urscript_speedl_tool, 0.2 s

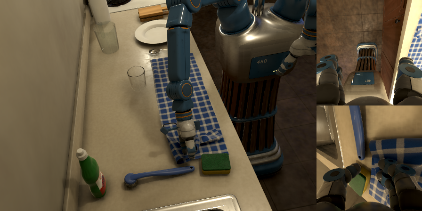R 18 808 576, 8 82 -56, -12 57 81, 32, tips 0 -28 116, 15 27 117, -15 27 117. L 408 601 733, 0 100 0, -99 0 -14, 115, tips 0 72 116, 15 -71 117, -15 -71 117. Camera 850, -8 70 71, 99 12 0

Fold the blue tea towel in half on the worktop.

speedl(in_tool([-0.030, -0.002, 0.002, 0.00, 0.00, 0.00]), a=5) # right
rq_move(183) # right
set_thumb([0.000, 0.000, 0.000]) # right
set_index([0.000, 0.000, 0.000]) # right
set_middle([0.000, 0.000, 0.000]) # right
speedl(in_tool([0.000, 0.000, 0.000, 0.00, 0.00, 0.00]), a=5) # left
rq_move(0) # left
set_thumb([0.000, 0.000, 0.000]) # left
set_index([0.000, 0.000, 0.000]) # left
set_middle([0.000, 0.000, 0.000]) # left
